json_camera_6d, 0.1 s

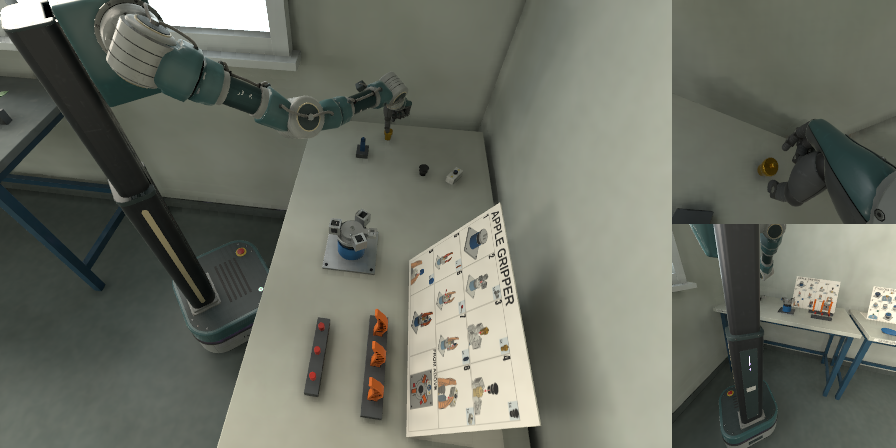R 186 -343 1256, 0 61 79, 40 -73 56, 31, tips 15 15 124, 15 79 126, 6 43 74, -10 41 66, -21 39 59. Base. Camera 1653, -1 -61 -79
{"arm": {"position": [0.186, -0.343, 1.256], "rotation": [-0.918, -0.313, 0.244, 0.396, -0.728, 0.560], "gripper": 0.031, "thumb": [0.015, 0.015, 0.124], "index": [0.015, 0.079, 0.126], "middle": [0.006, 0.043, 0.074], "ring": [-0.010, 0.041, 0.066], "little": [-0.021, 0.039, 0.059]}, "base": [0.000, 0.000, 0.000]}

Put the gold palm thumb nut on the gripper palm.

{"arm": {"position": [0.186, -0.332, 1.273], "rotation": [-0.918, -0.312, 0.244, 0.396, -0.728, 0.560], "gripper": 0.024, "thumb": [0.015, 0.019, 0.124], "index": [0.015, 0.074, 0.126], "middle": [0.006, 0.044, 0.074], "ring": [-0.010, 0.041, 0.065], "little": [-0.022, 0.039, 0.059]}, "base": [0.000, 0.000, 0.000]}
